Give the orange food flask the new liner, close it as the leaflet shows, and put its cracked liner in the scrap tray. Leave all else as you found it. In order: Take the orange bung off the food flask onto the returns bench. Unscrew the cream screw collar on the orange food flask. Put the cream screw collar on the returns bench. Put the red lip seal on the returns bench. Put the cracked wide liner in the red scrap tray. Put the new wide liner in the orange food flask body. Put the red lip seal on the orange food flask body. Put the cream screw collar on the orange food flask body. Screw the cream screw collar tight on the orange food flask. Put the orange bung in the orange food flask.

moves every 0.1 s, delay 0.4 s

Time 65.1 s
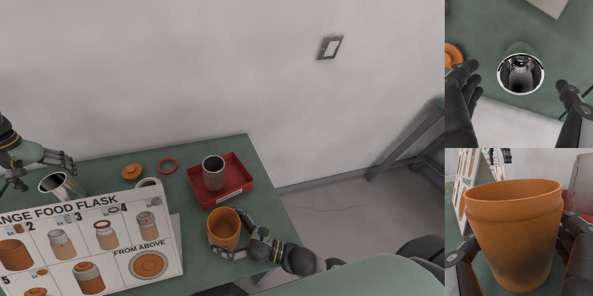C547 R502648300408508539539500592094t500442646i523553646m500554646r477554646e610613215 L364620330500600500418500443112t500566645i523436646m500436647r477436647e371525259

L501501499t500493500i500512500m500511500r500512500
Lt500495500i500512500m500511500r500512500
Lt500494500i500505500m500510500r500505500
Lt500498500i500505500m500504500r500505500
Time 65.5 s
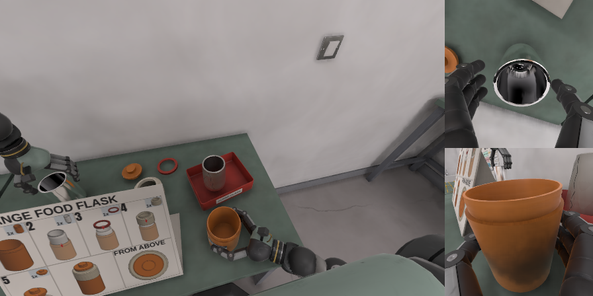C547 R502648300408508539539500592094t500442646i523553646m500554646r477554646e610613215 L364627330500600500418500443095t500557645i523445646m500444647r477445647e370530260

Lt500503500i500501500m500500499r500500499
Lt500496500i500504500m500502500r500504500
Lt500489500i500506500m500506500r500506500
Lt500480499i500511499m500512499r500511499
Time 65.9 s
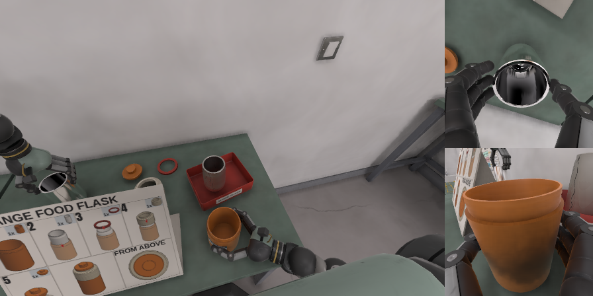C547 R502648300408508539539500592094t500442646i523553646m500554646r477554646e610613215 L364628330500600500418500443079t500552645i523456646m500456647r477456647e369532260

Li500510499r500510499
L501497499t500482499i500511499m500515499r500509499
L501489499t500482499m500515499
L500478499i500509499
L501470499
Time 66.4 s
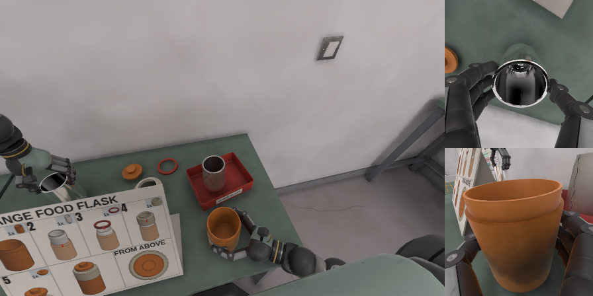C547 R502648300408508539539500592094t500442646i523553646m500554646r477554646e610613215 L364628330500600500418500443076t500550645i523462646m500456647r477462646e369532260

L501468499
L501479499t500483499i500508499m500514499r500507500
L501492500t500484499m500513499
hold
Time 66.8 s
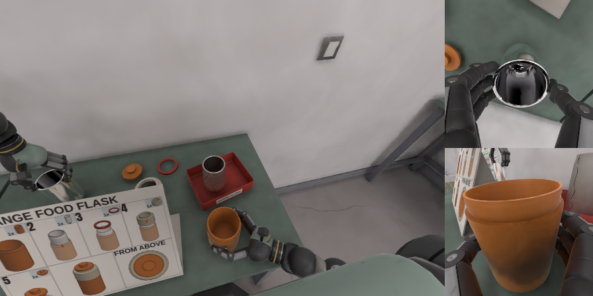C547 R502648300408508539539500592094t500442646i523553646m500554646r477554646e610613215 L364622330500600500418501443076t500550645i523462646m500457647r477462646e369530259

hold
L512496505
L525492512
L537490517e515492518
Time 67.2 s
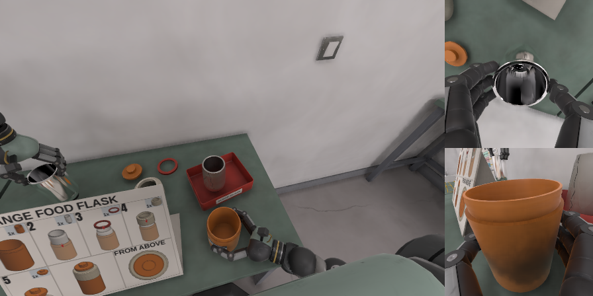C547 R502648300408508539539500592094t500442646i523553646m500554646r477554646e610613215 L364615330500600500418500443076t500550645i523462646m500457647r477462647e370527258

L546490518e518491521
L554488518e520492522
L558486517e523487523
L559486514e526484522
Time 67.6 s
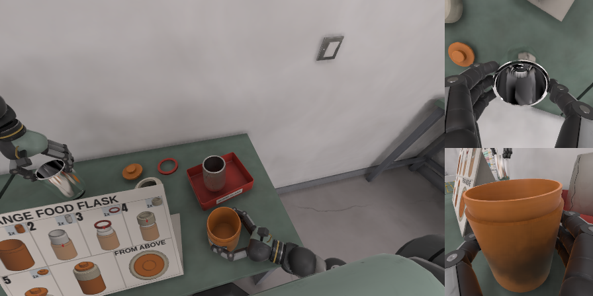C547 R502648300408508539539500592094t500442646i523553646m500554646r477554646e610613215 L371614334500600500418501443076t500550645i523462646m500457647r477463647e372526261

L560486511e526486520
L561487507t500485499i500507499r500506499e526488518
L562486504e529484516
L562487498e528486514
